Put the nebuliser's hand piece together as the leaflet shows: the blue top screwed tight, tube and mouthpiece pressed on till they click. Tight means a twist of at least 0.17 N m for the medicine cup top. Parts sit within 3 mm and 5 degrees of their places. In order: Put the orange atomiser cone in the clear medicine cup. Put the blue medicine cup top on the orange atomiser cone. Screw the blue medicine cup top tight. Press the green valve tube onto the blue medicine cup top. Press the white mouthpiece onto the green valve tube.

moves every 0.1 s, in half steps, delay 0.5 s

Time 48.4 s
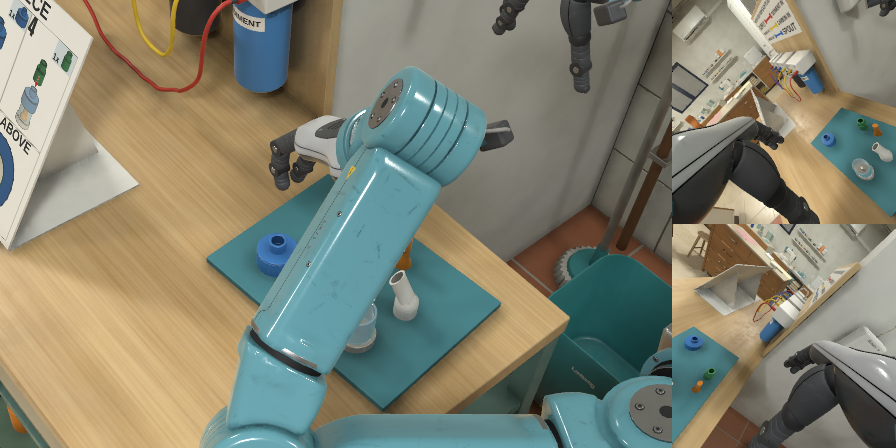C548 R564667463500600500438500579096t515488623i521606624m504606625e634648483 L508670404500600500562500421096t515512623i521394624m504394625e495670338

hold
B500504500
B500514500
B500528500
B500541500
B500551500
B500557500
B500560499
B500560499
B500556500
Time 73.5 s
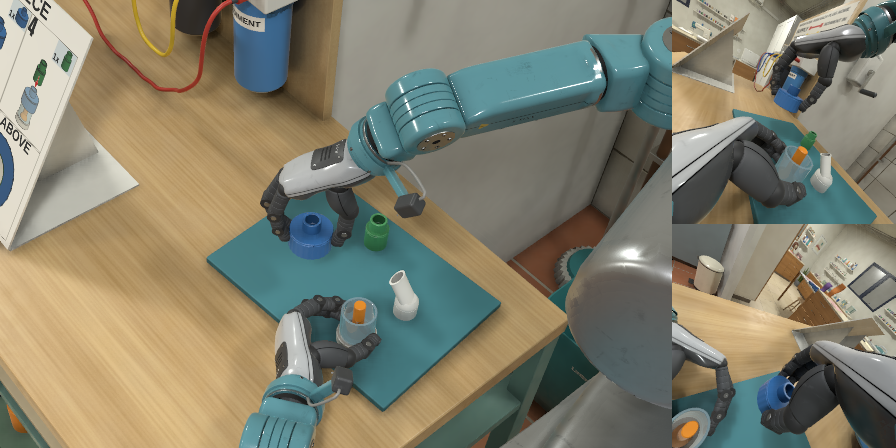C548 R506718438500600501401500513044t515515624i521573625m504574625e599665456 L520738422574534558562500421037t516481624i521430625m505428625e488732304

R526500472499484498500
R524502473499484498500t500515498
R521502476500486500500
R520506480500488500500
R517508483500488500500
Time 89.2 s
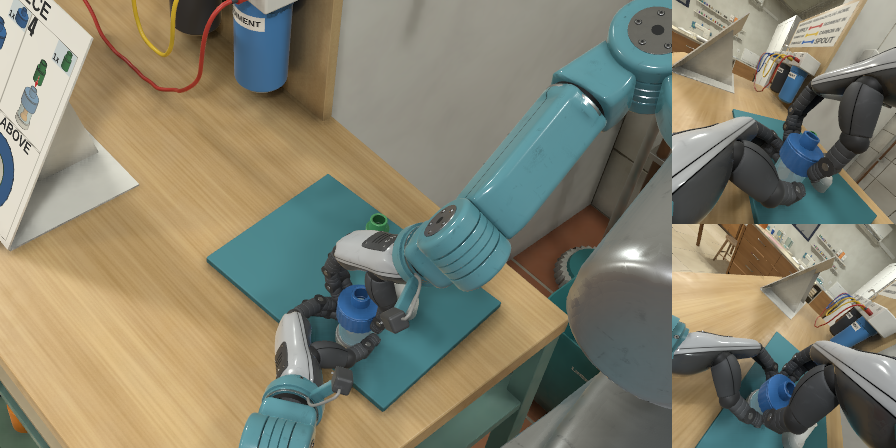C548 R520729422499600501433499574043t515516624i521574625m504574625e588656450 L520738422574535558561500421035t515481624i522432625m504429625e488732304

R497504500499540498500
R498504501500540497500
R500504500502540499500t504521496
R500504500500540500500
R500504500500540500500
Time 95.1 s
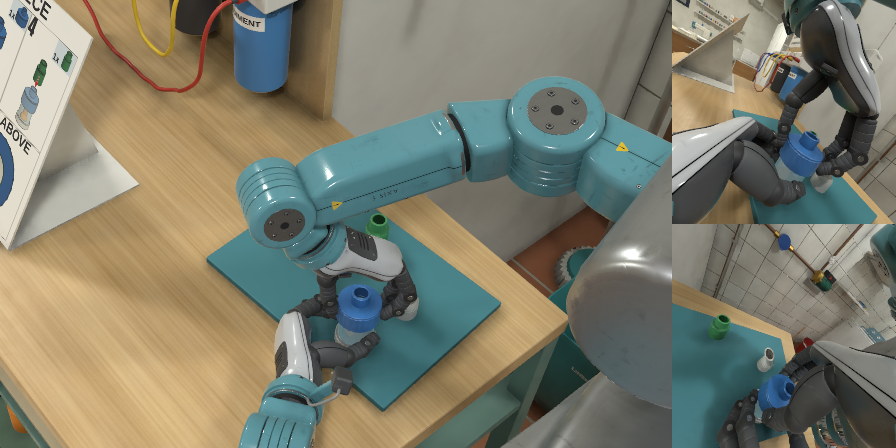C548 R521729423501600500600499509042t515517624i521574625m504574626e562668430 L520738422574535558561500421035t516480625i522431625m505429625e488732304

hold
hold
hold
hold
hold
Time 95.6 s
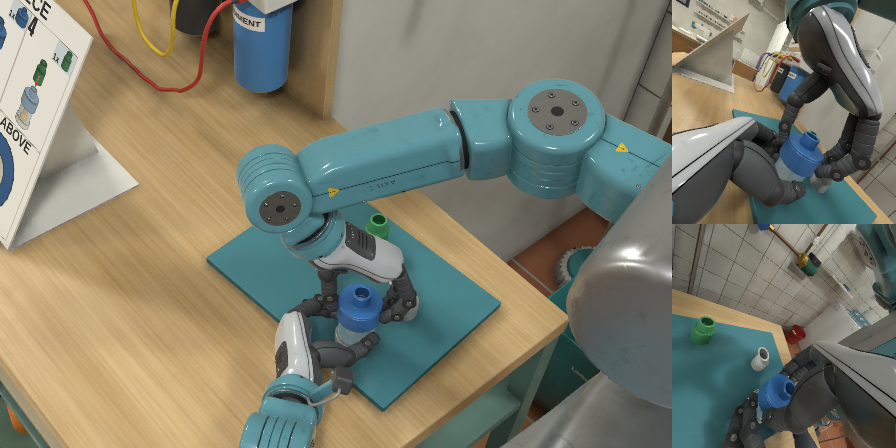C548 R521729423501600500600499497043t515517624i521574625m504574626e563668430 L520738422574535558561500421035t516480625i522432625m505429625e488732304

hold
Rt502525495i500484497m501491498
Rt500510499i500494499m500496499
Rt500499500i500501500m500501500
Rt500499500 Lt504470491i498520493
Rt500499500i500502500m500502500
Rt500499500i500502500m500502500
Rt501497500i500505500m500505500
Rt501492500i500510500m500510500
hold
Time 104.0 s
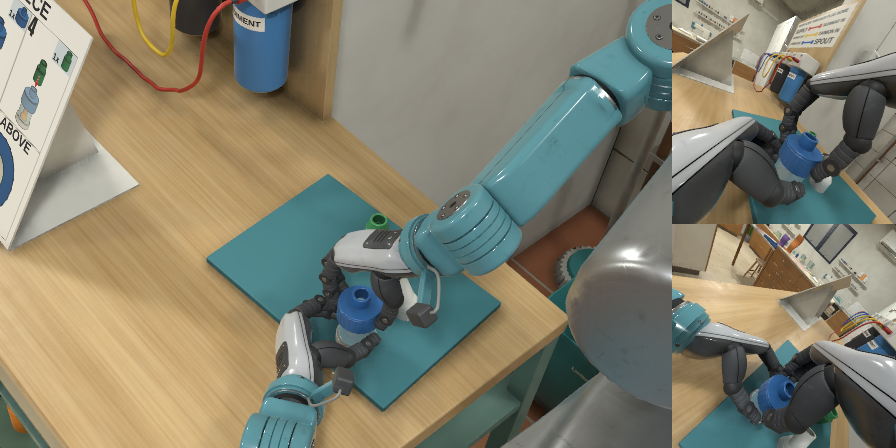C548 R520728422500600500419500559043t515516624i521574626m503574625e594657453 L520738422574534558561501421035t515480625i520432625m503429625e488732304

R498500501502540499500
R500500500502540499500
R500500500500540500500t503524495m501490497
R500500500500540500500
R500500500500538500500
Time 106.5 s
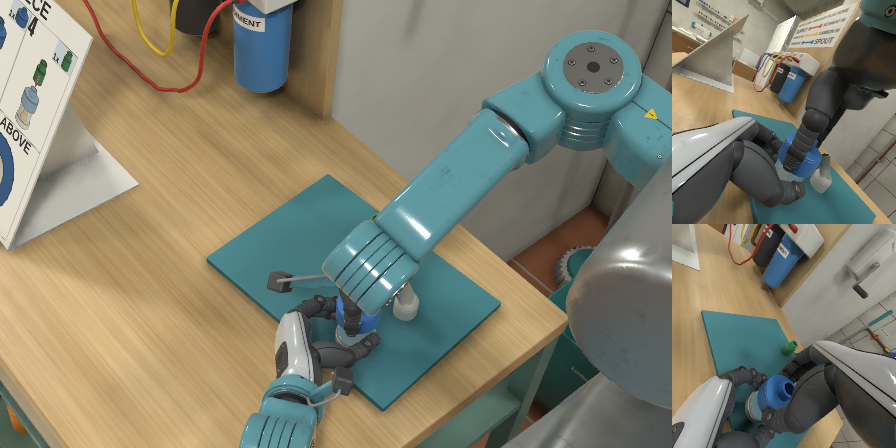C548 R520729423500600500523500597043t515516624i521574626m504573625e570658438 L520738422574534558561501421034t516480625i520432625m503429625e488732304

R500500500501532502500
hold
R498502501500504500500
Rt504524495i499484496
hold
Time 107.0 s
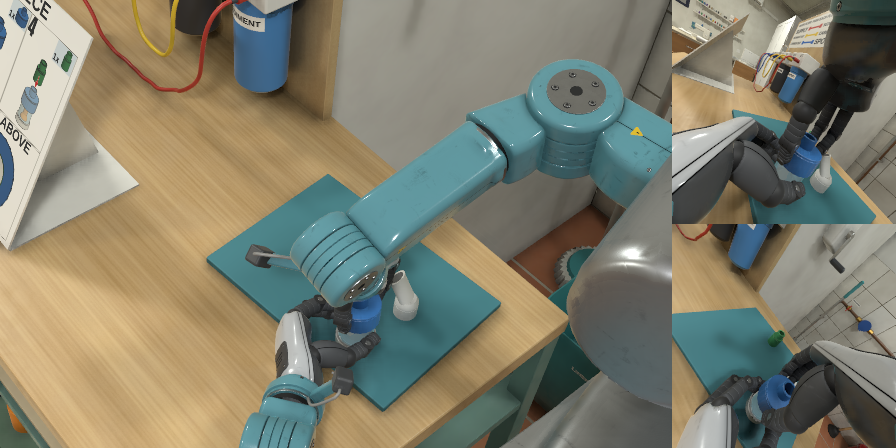C548 R520729423500600500553500585043t515516624i521574626m504573625e568666436 L520738422574534558561500421034t516480624i520432625m503429625e488732304

R500500500500502500500
R498500501500516500500e496494495
R498502501498530501500e492492491 Lt501470491i500519494m500509498
R498502501500538503500
R498502501501540502500e489496488
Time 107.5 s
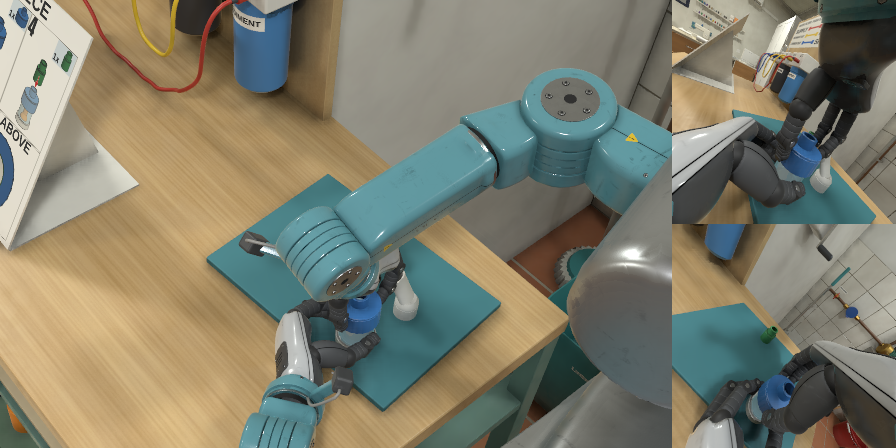C548 R520729423500600500562500579043t515515624i521573625m504573625e566668435 L520738422574534558561500421034t516480624i520432625m503429625e488732304

R498500501500540500500
R498500501500538500500e491496489
R500500500500526500500
hold
hold
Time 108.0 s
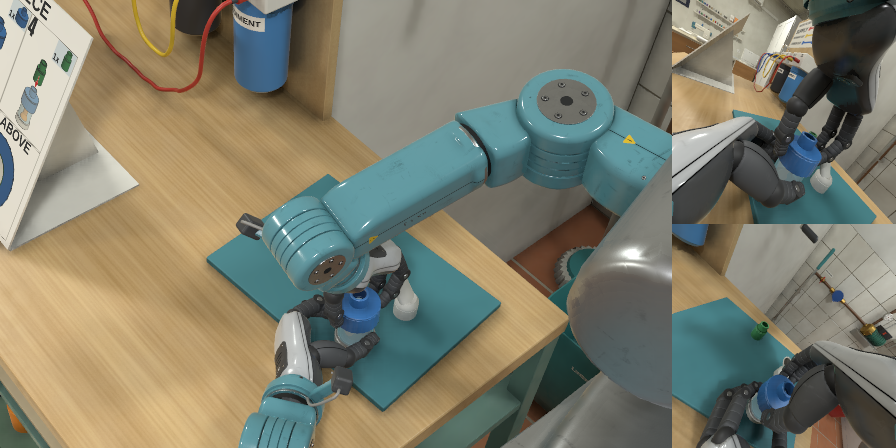C548 R520729423500600500577500564043t516515624i520573625m504573625e565667433 L520738422574534558561500421034t515480624i521431625m503429625e487731304

R498500501
hold
R498500501498510501500
R501500502498524501500
R501500502500536500500e496500495
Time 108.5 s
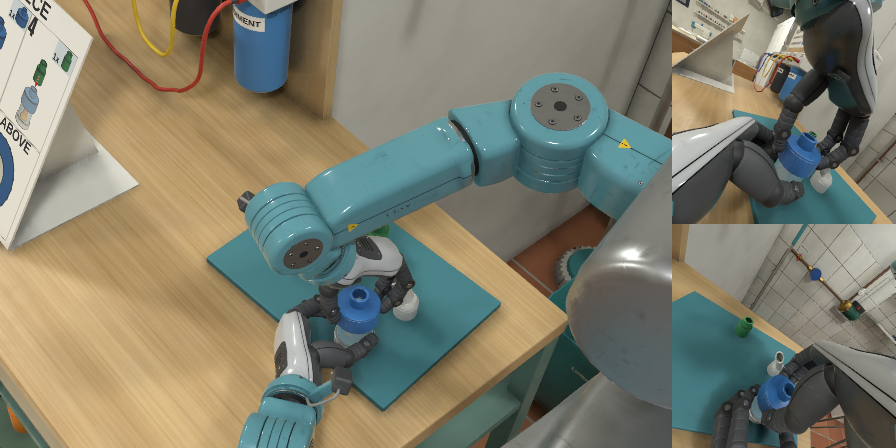C548 R520729423500600500589499546043t515515624i521573625m504573625e563667431 L520738422574534558561500421034t515479624i521431625m503428625e487732304

R500500500500540500500 Lt503471492m500511497
R498500501500542500500
R500500500500542500500
R500500500501532502500t507525495m501491498
R500500500500516503500
R500500500498506501500t509525495
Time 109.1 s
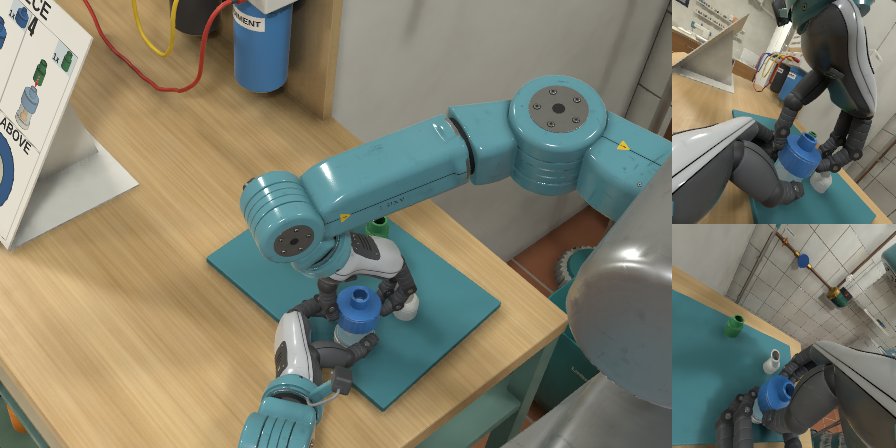C548 R521729423500600500596500529043t513515624i521573625m504573625e563667431 L520738422574534558561500421034t514479624i521431625m503428626e487732304

Lt505471492m500512496
R498500501
Rt510525495
hold
R500500500501508502500
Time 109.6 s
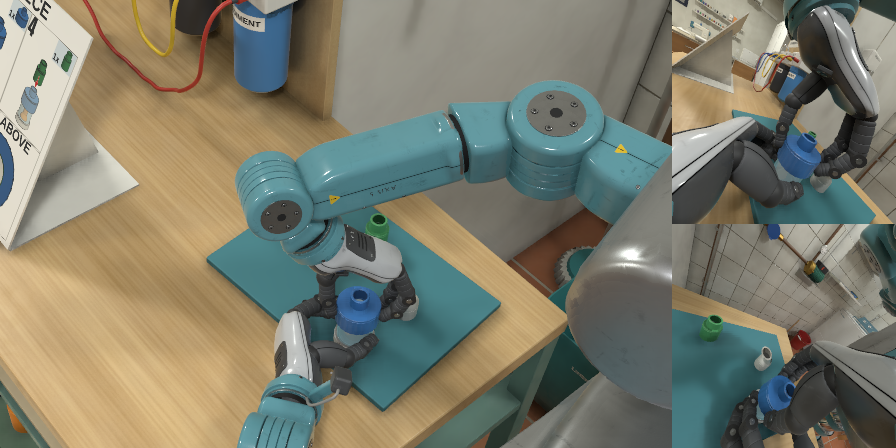C548 R521729423500600500600500504043t512515624i521573625m505574625e563669430 L520738422574534557561501421034t513479624i521431625m504428626e487731304

R500500500501512502500
R498502501500514500500t511525495m499490497
R498502501500516500500 Lt506471492
R500502503500516500500
R501502502498514501500
R501502502498510501500
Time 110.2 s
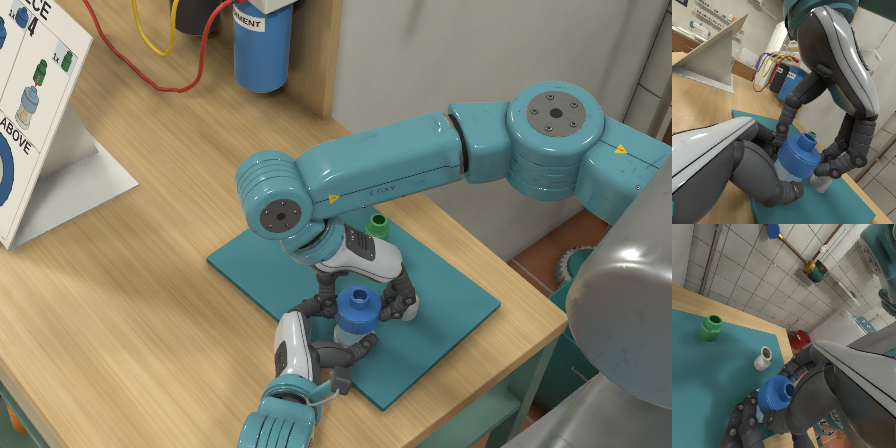C548 R521729423500600500600500502043t513515624i521573625m505574625e563669431 L520738422574534557561501421034t514479624i521431625m504428626e487731304

hold
hold
hold
hold
hold
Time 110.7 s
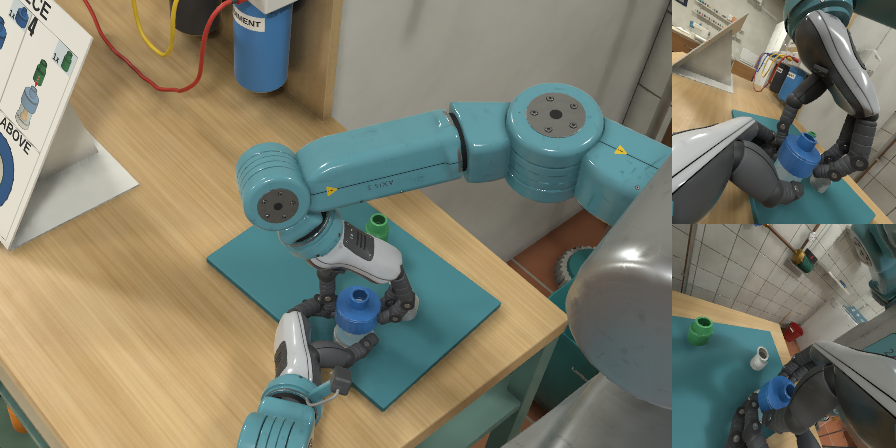C548 R521729423500600500600500491043t514515624i521572625m504573625e563670431 L520738422574534557561501421034t514479624i521431625m504428626e487731304

Rt511525495 Lt507471492i499520493
hold
Rt506514498i499492498m500495499
Rt500501500i500499500m500499500
Rt500499500i500501500m500501500
Rt500499500i500502500m500501500
Rt501499500i500503500m500502500
R499500498t501498500i500503500m500503500
Rt502494500i500509500m500509500
Rt502492500i500510500m500509500
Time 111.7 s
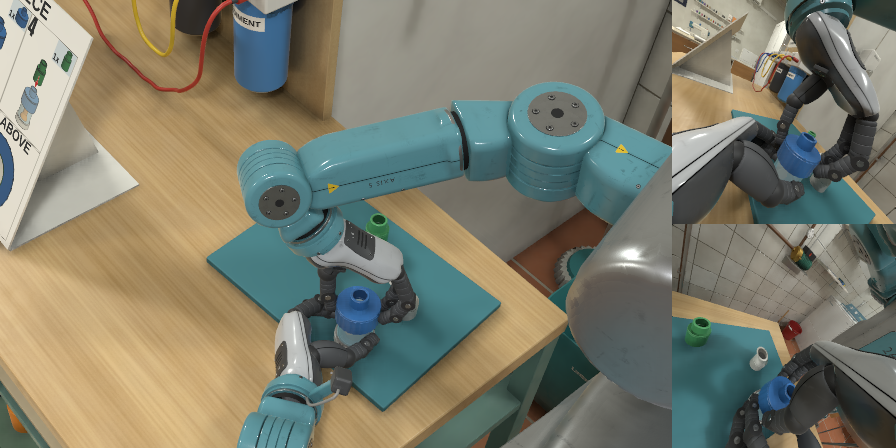C548 R521729423500600500600500490045t513513624i521573625m504574625e563670431 L520738422574535557561501421034t516479624i521431625m504429625e487731304

Ri500507500 Lt500470491m500509497
Rt502494500
hold
Rt502494499
Lt499470491
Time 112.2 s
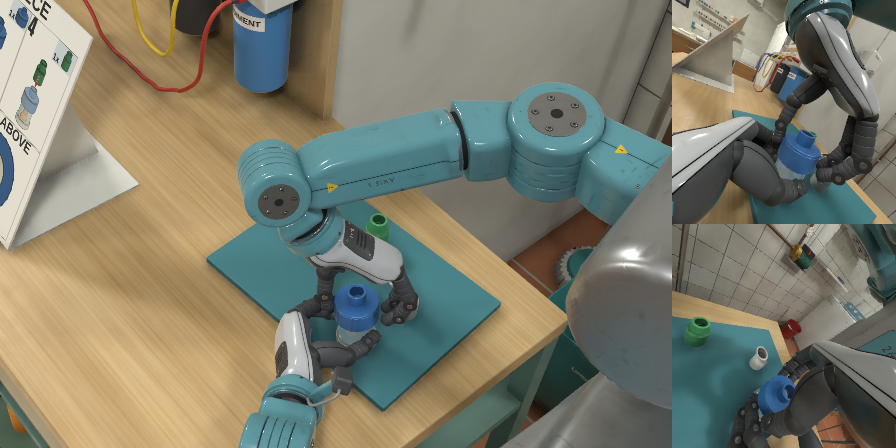C548 R521729423500600500599500490056t514510624i521580625m504581625e563670431 L520738422574534558561501421034t519480625i521431625m503430625e487732304

hold
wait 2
R498496501 Lt498470491
R498488501e499484498
R498480501501496502500t502495500e496474498
R498476501500486500500t501496501e497472497
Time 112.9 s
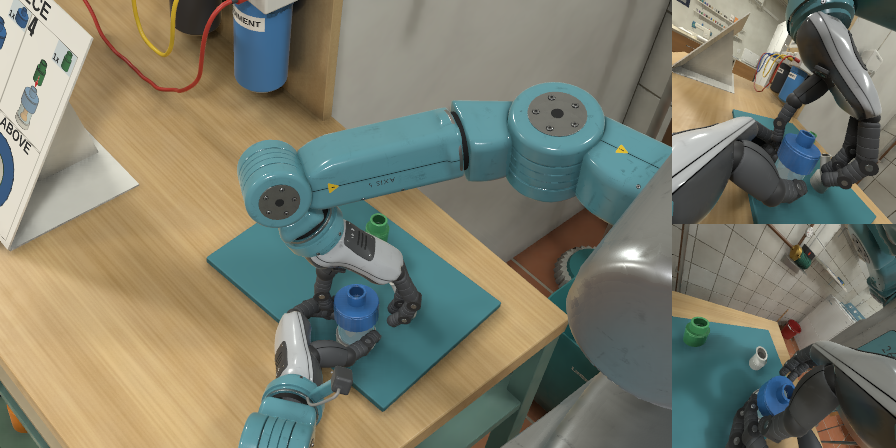C548 R521729423500600500599500490063t515508624i521585625m504585625e563670431 L520738422574534558561500421034t519480625i521431625m503430625e487732304

R499476498500478500500t499503501e496474495
R499476498502474499500t499505500e498474494
R500476500502472499500t499505500e498472494
R500478500500472500500e500474497
R500478500500474500500e500474497
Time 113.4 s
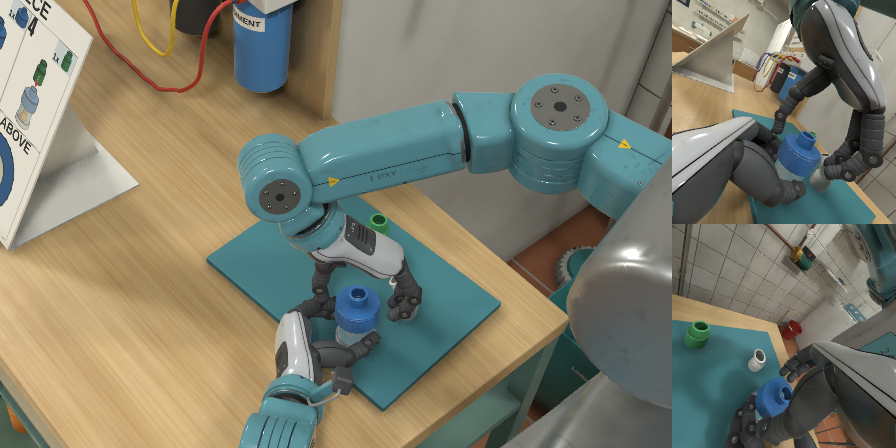C548 R521726423499600500600501492067t517503624i521585625m504585625e563667431 L520738422574534558561500421034t516480624i521432625m503430625e488732304

R500478500500474500500e502476499
R500482500500480500500e502480499
R500490500500490500500
hold
hold
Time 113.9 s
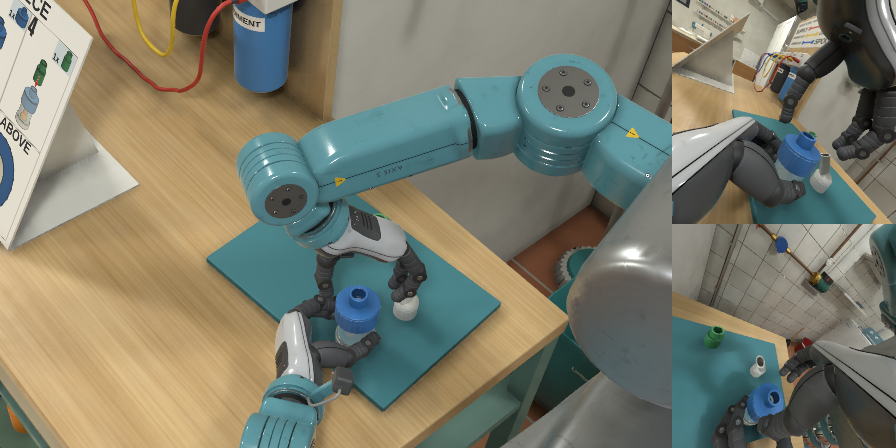C548 R521719423500600500598500518062t516508624i521585625m504585625e563659430 L520738422574534558561500421034t516480624i521432625m503430625e488732304

R501502510499484498500t500502500i500497500m500498500
R503502519499470498500t500505500i500495500m500495500
R504500523500464500500i500495500m500495500e516500518
R504500526500462500500t500505500i500495500m500495500e517498520
R504500529500462500500t499504500i500496500m500495500e520502523 Lt499471492
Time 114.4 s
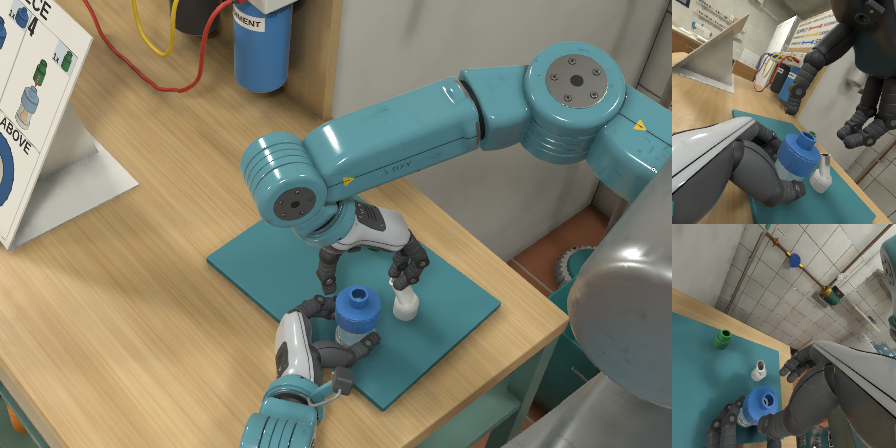C548 R521717423500600501596500528062t516508624i521585625m504585625e563656430 L520738422574534558561500421034t516480624i521432625m503430625e488732304

R505500530500462500500t499504500e518496521
R505502533500464500500t500501500m500499500e523486520
R505502536500464500500t501509499i500494499m500497499e524480519
R504502539500462500500t500501500i500499500m500499500
R504502539500462500500t500508499i500495500m500497500 Lt501469491
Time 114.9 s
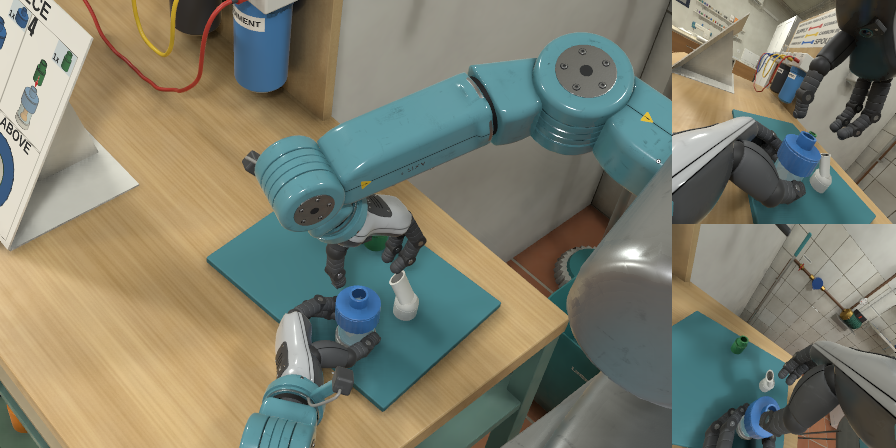C548 R522717428500600500585500553051t516513624i521578625m504579625e566655433 L520738422574534558561500421034t516480624i521432625m503430625e488732304

R504502539500464500500t500498500i500503500m500501500
R504502539501464502500t500498500m500501500
R506502540501462502500i500503500
R507502542500462500500
R507500542500464500500
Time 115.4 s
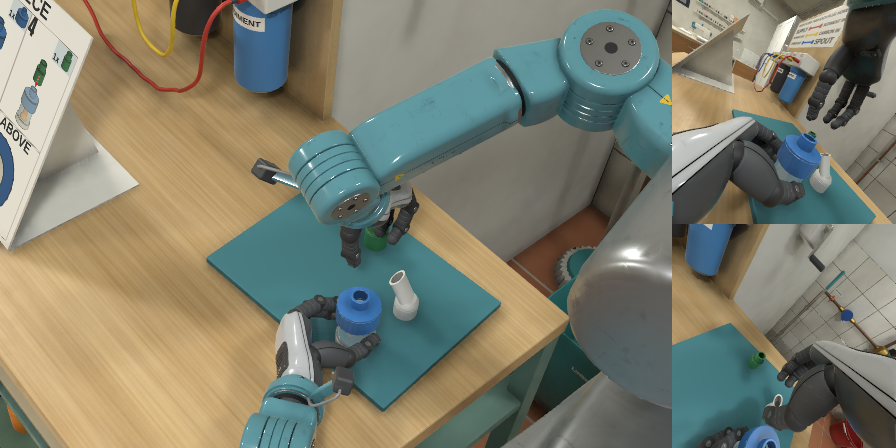C548 R523717437500600500562500579041t515519624i521574625m504575625e572652438 L520738422574534558561500421034t515480625i521432625m503430625e488731304

R509500540500464500500
R509502540500462500500
R507502539500462500500
R506506534500464500500
R505512530500464500500
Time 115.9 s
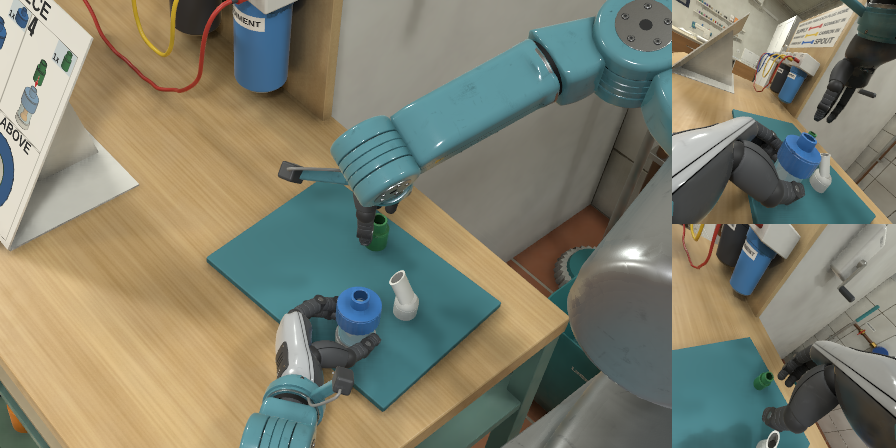C548 R524718447500600500532500595043t515518624i521576625m504576625e581650445 L520738422574534558561500421034t515480625i521432625m503430625e488732304

R503522524500464500500
R502530517498462501500
R502538509498462501500
R501542504500462500500
R498542501501464502500
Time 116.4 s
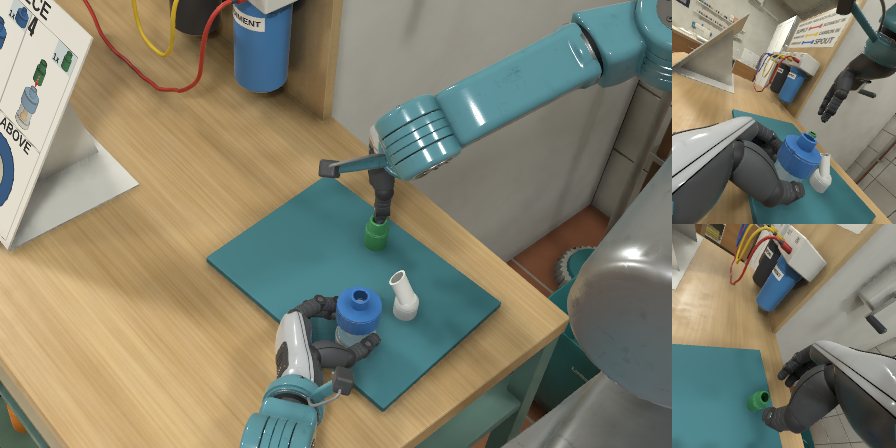C548 R526719458501600500495500600043t515518624i521576625m504576625e595649452 L520738422574534558561500421034t515480625i521432625m503430625e488732304

R498536501501466502500
R500522500500478500500
hold
hold
R500504500t500501500i500498500m500498500 Lt502472492i500517495m500509498
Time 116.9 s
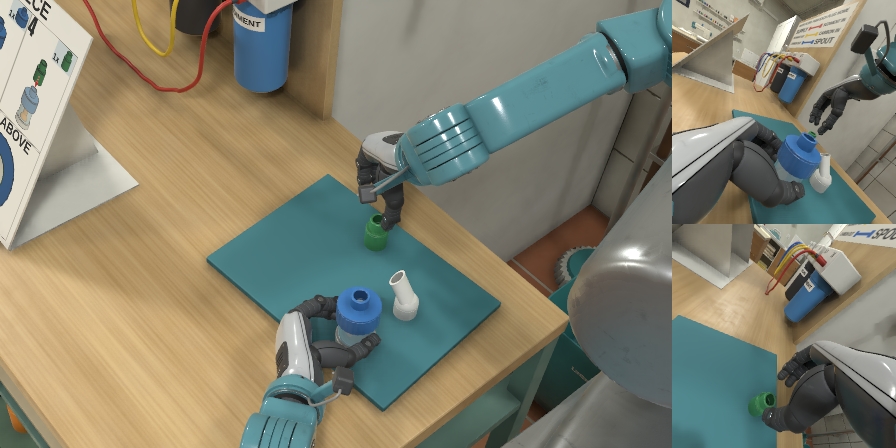C548 R527727460501600500465500594043t515518624i521576625m504576625e601652455 L520738422574534558561500421034t515480625i521432625m503430625e488732304

R500510500t500504500m500499500 Lt502475494i500515496m500508498
R499514498t500501500m500499500 Lt501477494i500513496m500507498
R497516497t500505500i500498500m500499500 Lt501479495m500506498
R499516498t500499500i500500501 Lt501480496i500512497
R500516500i500501500 Lt501481496i500511497
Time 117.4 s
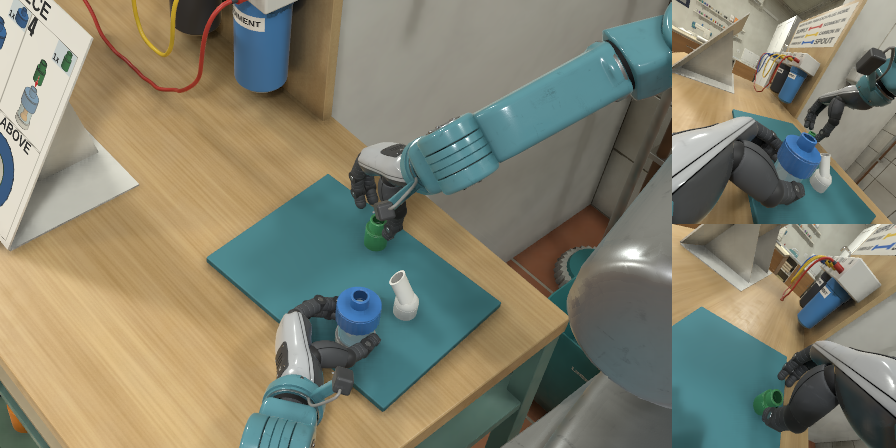C548 R526731460500600501453500588043t515518624i521576625m504576625e604655456 L520738422574534558561500421034t515480625i521432625m503430625e488732304

R500516500i500501500 Lt501482496
R500516500 Li500510497m500505499
R500516500m500501500 Li500510498
R500512500 Lt500483497
R498506501
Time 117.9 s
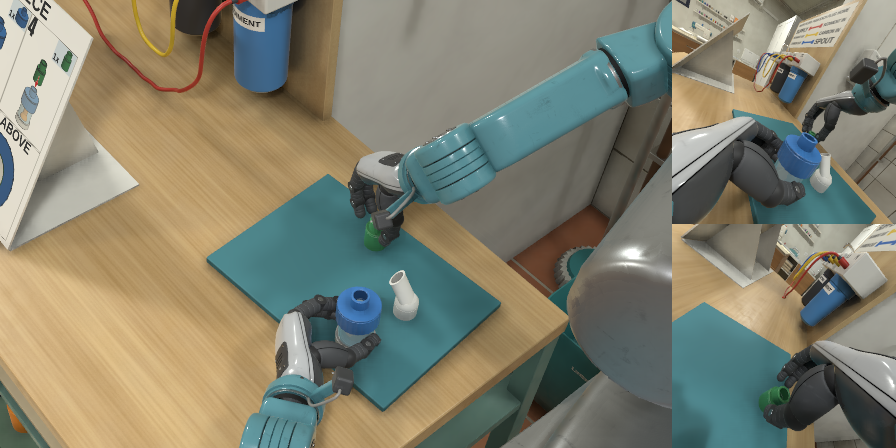C548 R526735460500600501453500588038t515521624i521574626m504574625e603657456 L520738422574534558562500421035t515481625i521432625m504429625e488732304

hold
hold
hold
Rt500505500i500495500m500495500
hold
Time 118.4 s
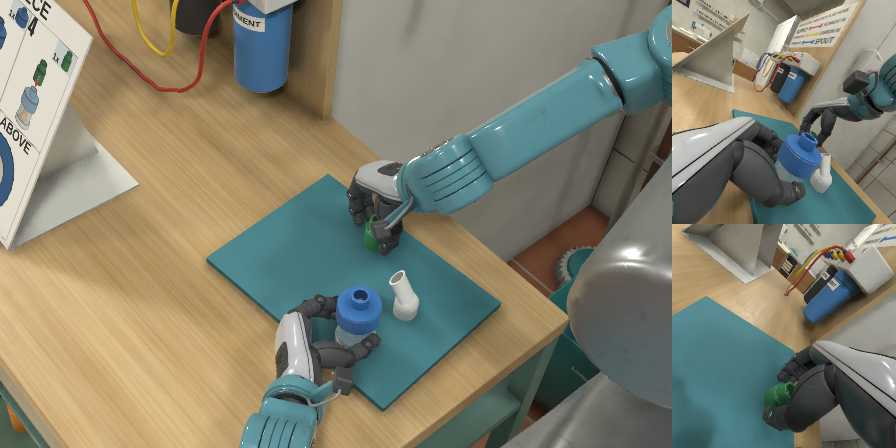C548 R526739460500600501453500588040t515519624i521574625m504575625e602659456 L520738422574534558562500421035t515481625i522432625m504429625e488732304

Ri500495500 Lt502483497i499509498
Rt500503500i500495500m500495500
Rt500503500i500495500
Rt500503500i500495500m500495500
Rt500504500i500495500m500495500
Rt500499500i500495500m500501500
Rt500501500i500499500m500499500
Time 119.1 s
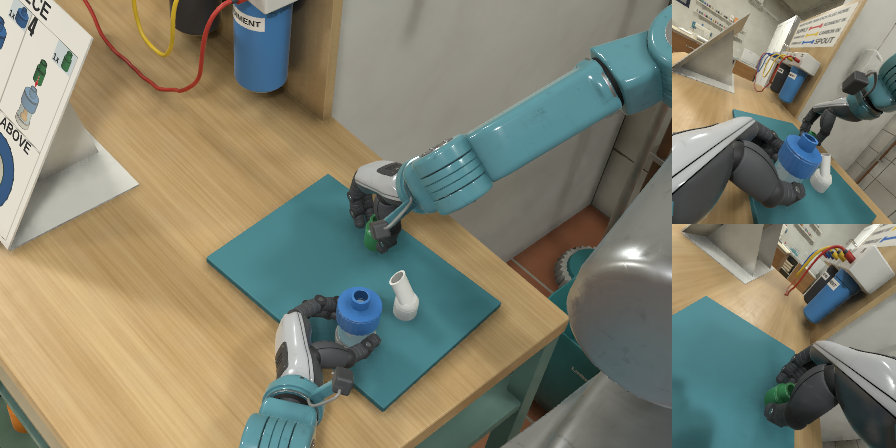C548 R526739460500600501453500588031t515524624i521570625m504570625e602659456 L520738422574534558562500421035t515481625i522432625m504429625e488732304

Rt500509498i499496498m500497499
Rt501516496i499492497m500494498
Rt501514497i499493498m500496499
Rt501514496i500492498m500495498
hold
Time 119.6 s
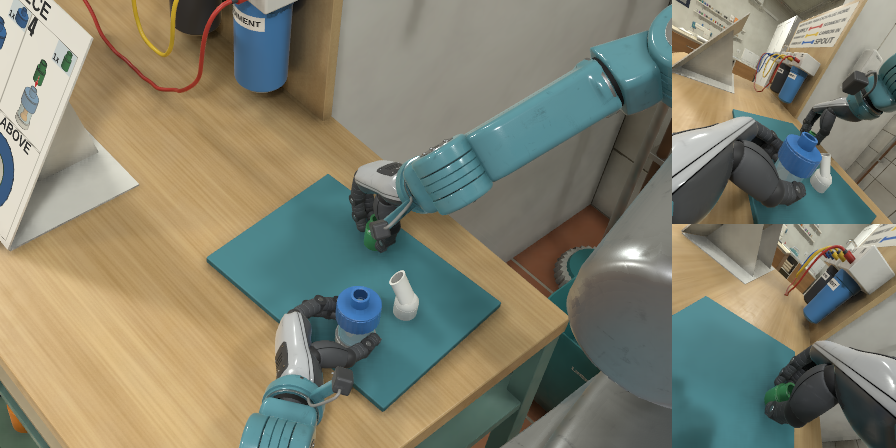C548 R526739460500600501453500588024t515525625i521563626m504566626e602659456 L520738422574534558562500421035t516481625i521432625m504429625e488732304

Rm501494498
hold
hold
R501492502
R503480500
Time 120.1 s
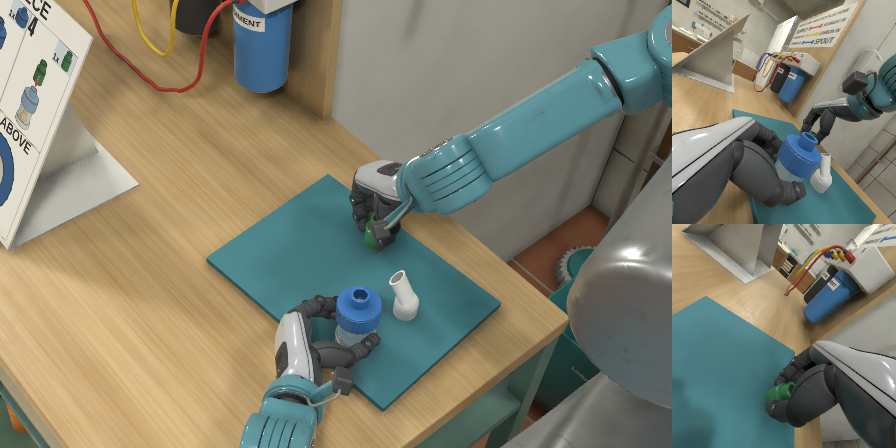C548 R526739460500600501453500588021t515528624i521562625m504565625e602659456 L520738422574534558562500421035t516481625i521432625m504429625e488732304

R501472502e507476499
R500468500500498500500
R499466498500492500500
R500464500500484500500
R500462500500480500500
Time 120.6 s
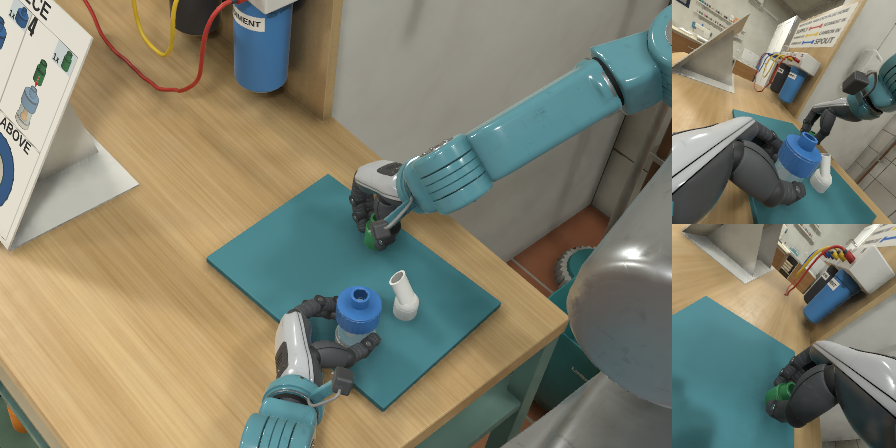C548 R526738460500600501453500588021t515528624i522562625m504566625e602659456 L520738422574534558562500421035t516481625i521432625m504429625e488732304

R500458500500480500500
R500454500499480498500
R500454500497480500500
R500454500498480501500
R502456499500480500500
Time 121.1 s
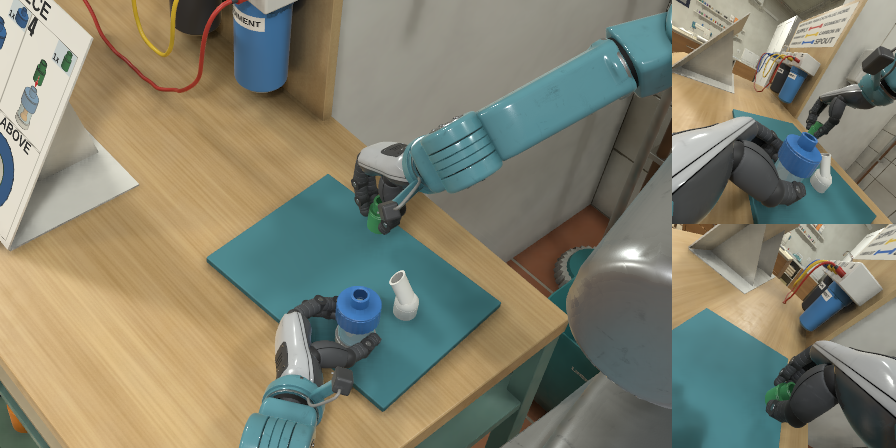C548 R526730460500600501448499585021t515528624i522562625m504566625e605653456 L520738422574534558562500421035t516481625i521432625m504429625e488732304

R498464489500480500500
R494472478500480500500
R492484467500480500500
R492492457500480500500
R491498450500480500500e490488495
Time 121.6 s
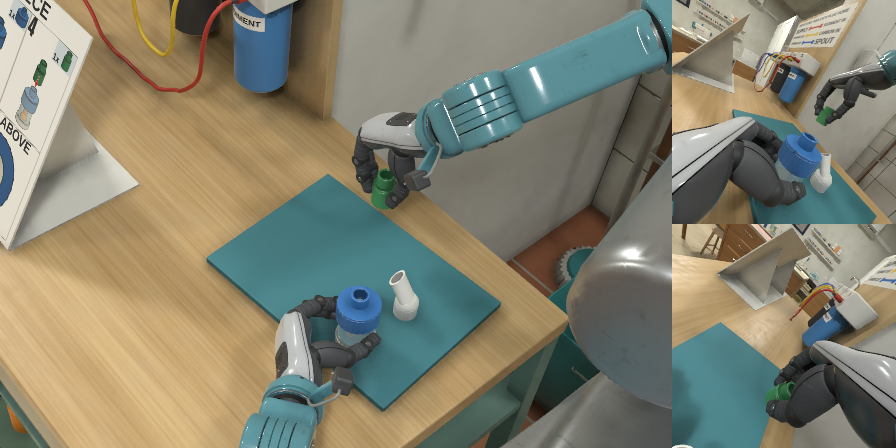C548 R526718460500600500433500574021t515528624i522562625m504566625e612648456 L520738422574534558562500421035t516481625i521432625m504429625e488732304

R491500450500480500500
R489500451499480498500
R488500452499480498500
R488500450500480500500
R491500450498480501500
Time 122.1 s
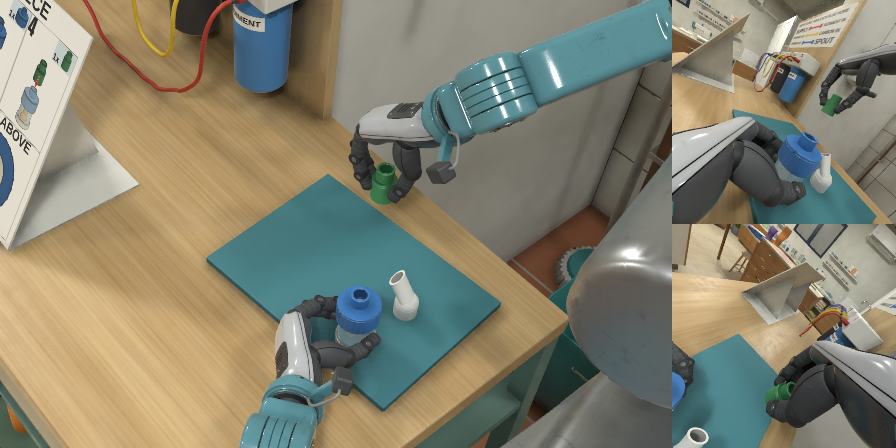C548 R525712453500600500421500561021t515528624i522562625m504566625e614645455 L520738422574534558562500421035t516481625i521432625m504429625e488732304

R492500451498480501500
R493502453500480500500
R492500457500480500500
R491500460500480500500
R495504464500480500500
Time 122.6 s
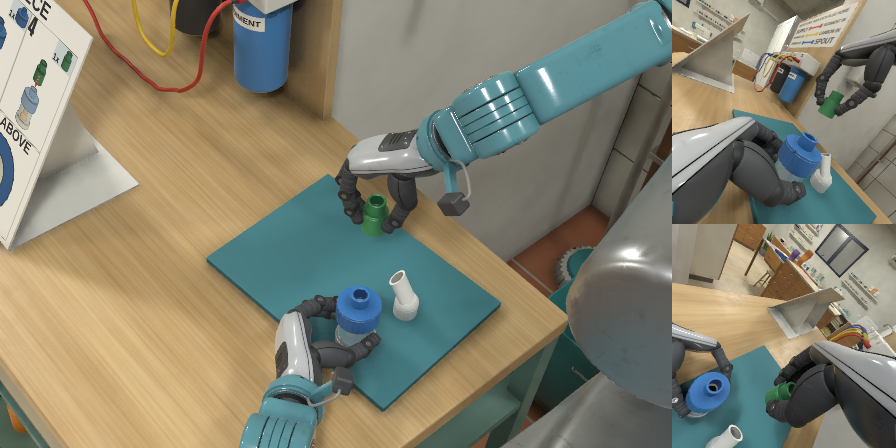C548 R522711440500600501411500545021t515528624i522562625m504566625e610643454 L520738422574534558562500421035t516481625i521432625m504429625e488732304

R496506469500480500500
R496508474500480500500
R496512480500482500500
R495518488497488500500
R497520497
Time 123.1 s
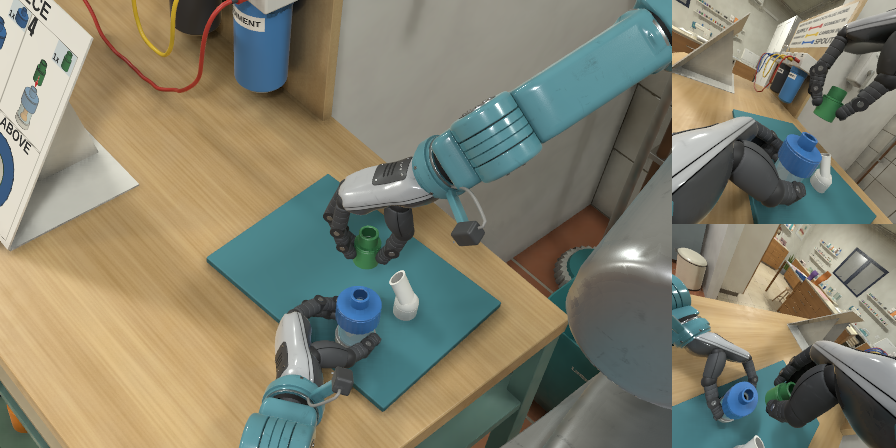C548 R520711427500600500404500528021t515528624i522562625m504566625e607643453 L520738422574534558562500421035t516481625i521432625m504429625e488732304

R500514500
hold
Rt502512497i499492497m500493497
hold
hold
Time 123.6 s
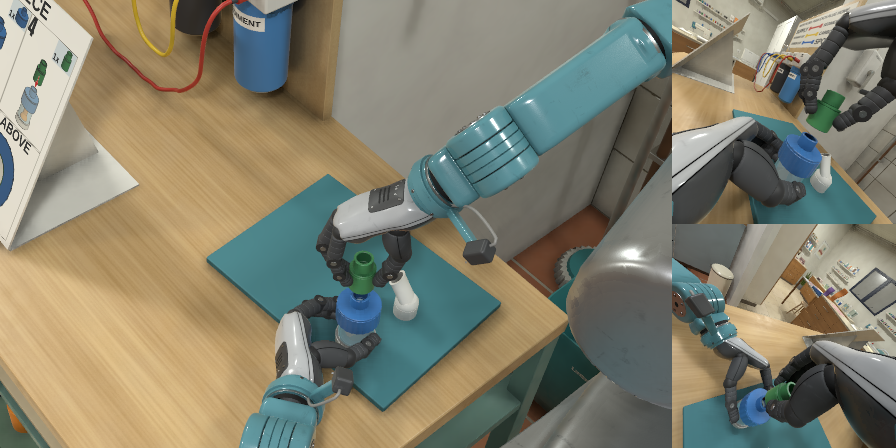C548 R519715421500600500401500512021t515528624i522562625m504566625e604645454 L520738422574534558562500421035t516481625i521432625m504429625e488732304

hold
hold
R500500503
hold
hold
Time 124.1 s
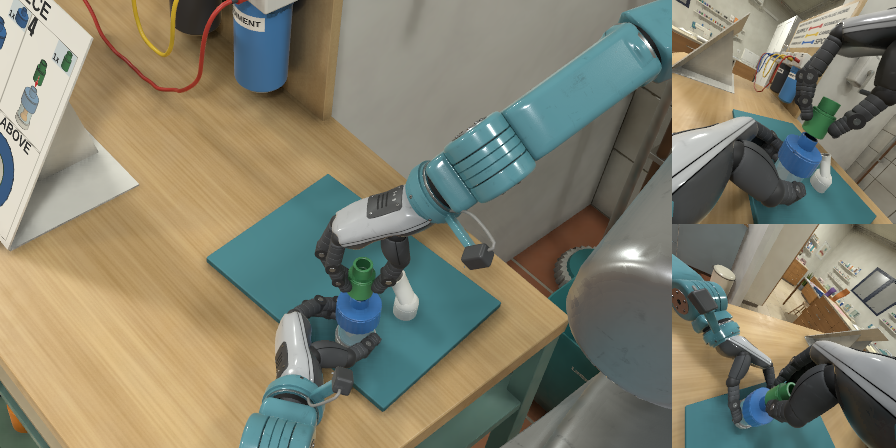C548 R519716421500600500401500512021t516528624i521562625m504565625e604646454 L520738422574534558562500421035t516481625i521432625m504429625e488732304

R500500500503500500500t500513497m500495498
hold
R500500500500500500500
R500502500
R500504500
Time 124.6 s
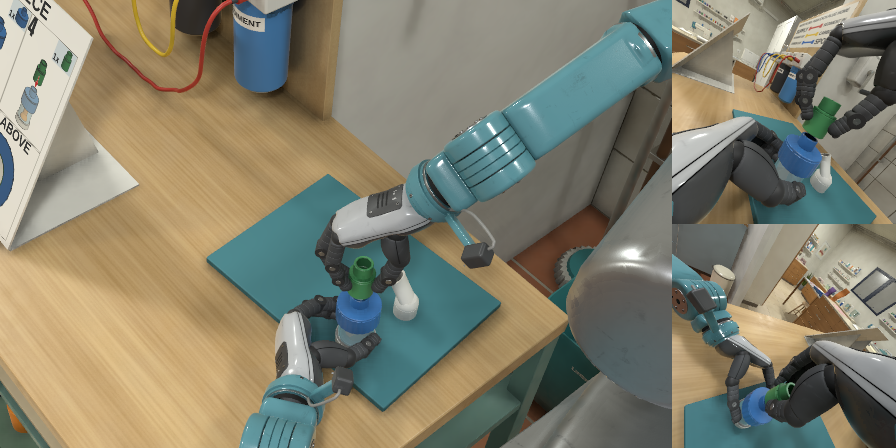C548 R519716421500600500401500512021t517527624i521562625m504565625e605646454 L520738422574534558562500421035t516481625i521432625m504429625e488732304

R500506497
R500506497
R502506499
R502506499
R500508500
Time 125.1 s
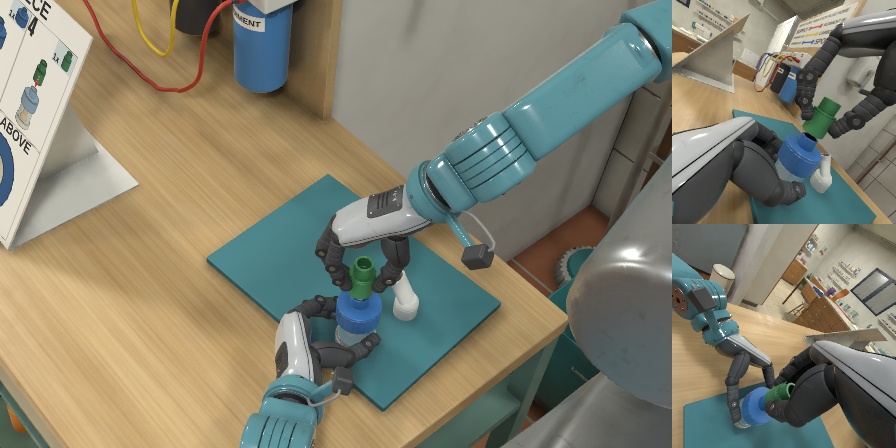C548 R519716421500600500401500512021t516527624i521562625m504565625e604646454 L520738422574534558562500421035t516481625i521432625m504429625e488732304

R500508500
R500508500
R500506500t499513496i500493498 Lt500483497i500510497m499504500
R500504500
R500502500
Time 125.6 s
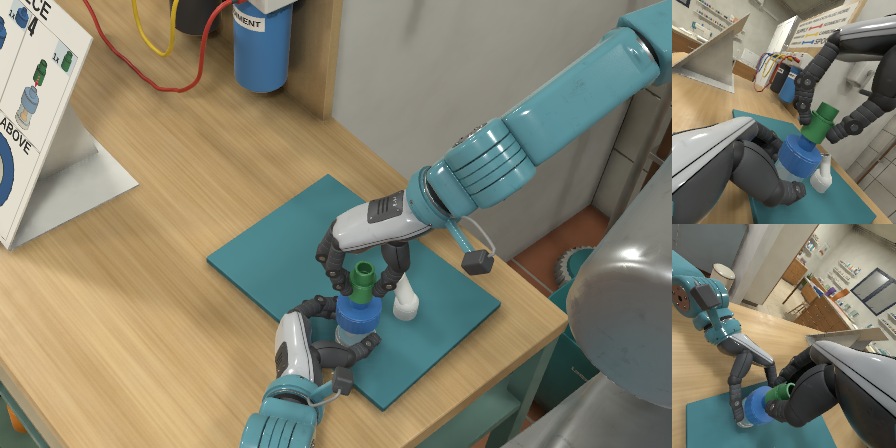C548 R520718421500600500401500512021t516527624i521562625m504565625e604647454 L520738422574534558562500421035t516481625i521432625m504429625e488732304

hold
hold
R500502500t501518495i499490497m501492498e497492497
R500504500t502519494i499489496m501492497e499494498
R498504501t502520494m501491497
